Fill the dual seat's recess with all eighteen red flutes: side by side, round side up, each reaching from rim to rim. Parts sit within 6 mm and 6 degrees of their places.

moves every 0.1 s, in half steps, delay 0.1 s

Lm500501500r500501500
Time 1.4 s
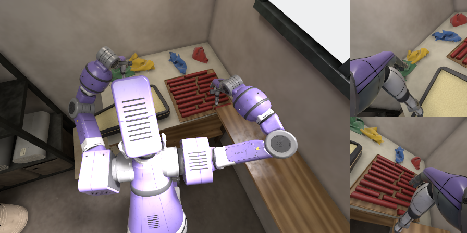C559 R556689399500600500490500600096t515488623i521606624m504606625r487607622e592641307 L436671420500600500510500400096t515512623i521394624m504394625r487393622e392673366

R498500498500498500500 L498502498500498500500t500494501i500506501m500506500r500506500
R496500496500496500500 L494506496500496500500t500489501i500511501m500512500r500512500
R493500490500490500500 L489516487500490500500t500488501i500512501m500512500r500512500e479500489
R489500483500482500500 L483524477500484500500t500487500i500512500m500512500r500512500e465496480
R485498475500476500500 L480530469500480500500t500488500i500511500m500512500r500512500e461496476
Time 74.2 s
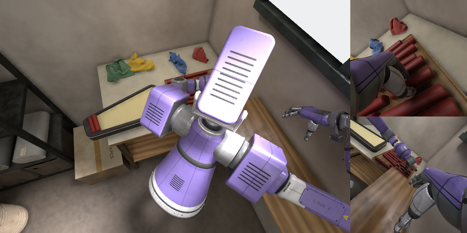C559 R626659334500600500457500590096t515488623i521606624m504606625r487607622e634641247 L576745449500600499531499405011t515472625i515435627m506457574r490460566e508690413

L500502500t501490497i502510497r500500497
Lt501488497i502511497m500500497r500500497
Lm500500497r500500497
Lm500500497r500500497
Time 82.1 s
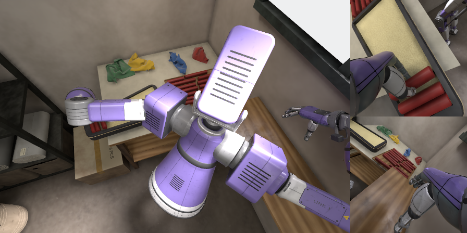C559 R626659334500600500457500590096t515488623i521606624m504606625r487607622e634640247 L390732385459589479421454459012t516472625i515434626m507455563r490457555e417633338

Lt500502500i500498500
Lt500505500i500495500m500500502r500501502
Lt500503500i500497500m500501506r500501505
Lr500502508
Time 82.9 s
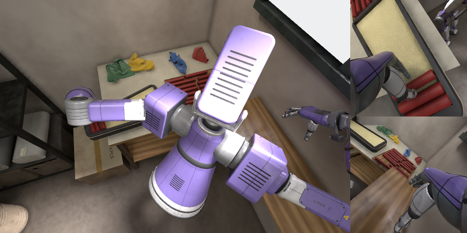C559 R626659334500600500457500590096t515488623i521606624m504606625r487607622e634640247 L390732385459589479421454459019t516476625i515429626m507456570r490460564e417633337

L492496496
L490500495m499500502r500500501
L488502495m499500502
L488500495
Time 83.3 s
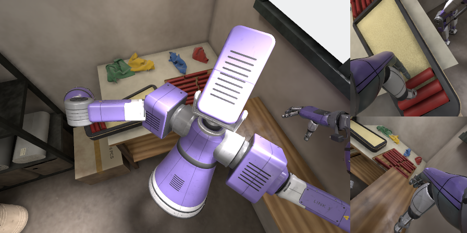C559 R626659334500600500457500590096t515488623i521606624m504606625r487607622e634640247 L389731384459589479421454459019t516476625i515429626m506456572r490460566e417633337

L488500493
L492500496m500500501
L494500498
L496500498
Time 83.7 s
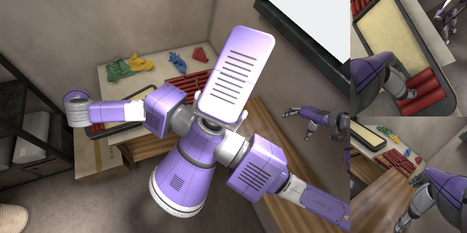C559 R626659334500600500457500590096t515488623i521606624m504606625r487607622e634640247 L386731383459589479421454459019t516476625i515429626m506456574r490460566e417634336

hold
Li500501499
hold
hold
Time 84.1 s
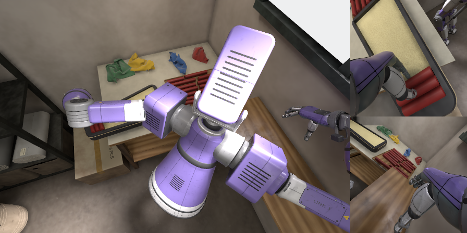C559 R626659334500600500457500590096t515488623i521606624m504606625r487607622e634640247 L386731383459589479421454459018t516476625i515429626m506456574r490460566e417635336

L502496502
L502492502
L504482504t499500500
L508474506
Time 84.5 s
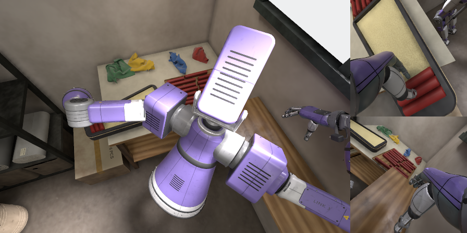C559 R626659334500600500457500590096t515488623i521606624m504606625r487607622e634640247 L386729383458589479421454459018t515476625i515430625m506456574r490460566e417633336

L517468511
L533468520500496498500
L552474535502490496500
L567482548502484494500
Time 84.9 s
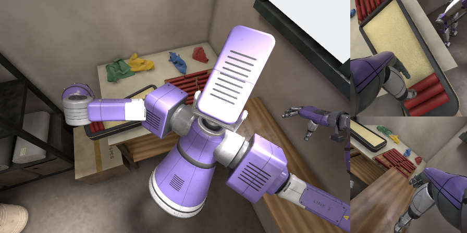C559 R626659334500600500457500590096t515488623i521606624m504606625r487607622e634640247 L391724386460589478422454457018t515476625i515430625m506456574r490460566e418629336

L575490554502480494500
L577494554504480494500
L579498554504478494500
L581500555506478492500
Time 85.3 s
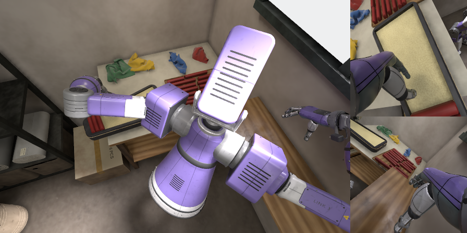C559 R626659334500600500457500590096t515488623i521606624m504606625r487607622e634640247 L409722399467591475428459444018t515476625i515430625m506456574r490460566e418624343

L581502557506478492500e506482544
L585500559506476492500
L587500559506476494500
L589500559506476494500
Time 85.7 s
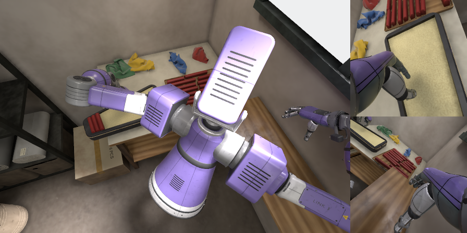C559 R626659334500600500457500590096t515488623i521606624m504606625r487607622e634641247 L425722409474593474435464433018t515476625i515430625m506456574r490460566e419621350

L587504559506474494500
L581502557508472494500
L581498559510472495500
L581496559510472495500
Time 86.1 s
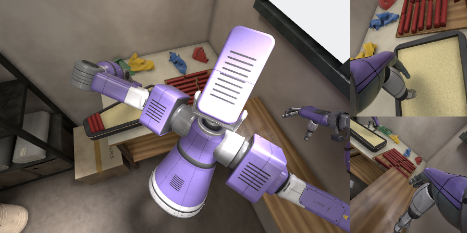C559 R626659334500600500457500590096t515488623i521606624m504606625r487607622e634641247 L445722423483595475450470419018t515476625i515430625m506456574r490460566e425615368

L579500558508472494500e540478578
L577502558508472492500e523502559
L575500562510470493500
L570496570510466495500
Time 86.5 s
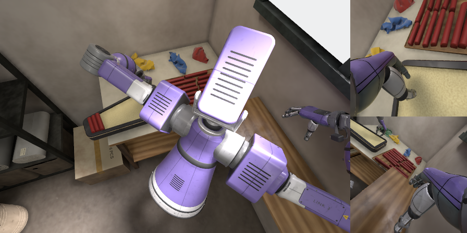C559 R627659334500600500457500590096t515488623i521606624m504606625r487607622e634641247 L460722434491597478464476410018t515476625i515430625m506456574r490460566e430613380

L568494574512466497500
L570494576512466499500
L570496574512468499500
L570498572512468499500
